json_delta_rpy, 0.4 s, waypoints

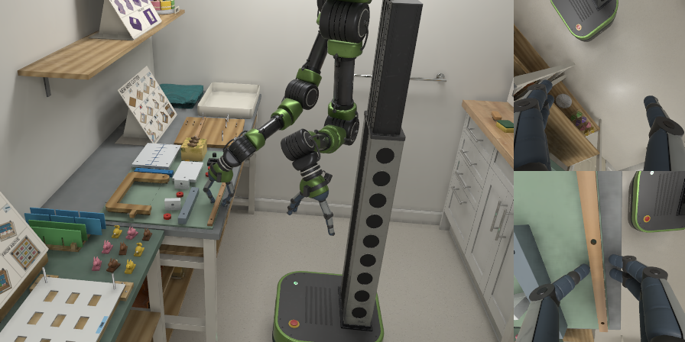R 469 180 23, 7 0 -100, -100 0 -7, 27, tips 0 -22 145, 12 22 147, -12 22 147. L 137 488 168, 0 -6 -100, -78 62 -4, 126, tips 0 75 145, 12 -74 147, -12 -74 147. Base. Camera 196 1707 949, 8 -89 -46, -99 -10 3

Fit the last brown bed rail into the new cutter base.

{"right": {"position": {"x": -0.6, "y": -0.3, "z": -1.7}, "rotation": {"roll": 0.2, "pitch": -0.6, "yaw": 0.1}, "grip": 0.14, "thumb": {"thumb_x": 0.0, "thumb_y": 3.8, "thumb_z": 1.0}, "index": {"index_x": 0.0, "index_y": -6.0, "index_z": 0.0}, "middle": {"middle_x": 0.0, "middle_y": -6.0, "middle_z": 0.0}}, "left": {"position": {"x": 0.4, "y": 0.8, "z": -0.3}}, "base": {"forward": 0.2, "left": 0.6, "turn_left": 0.0}}
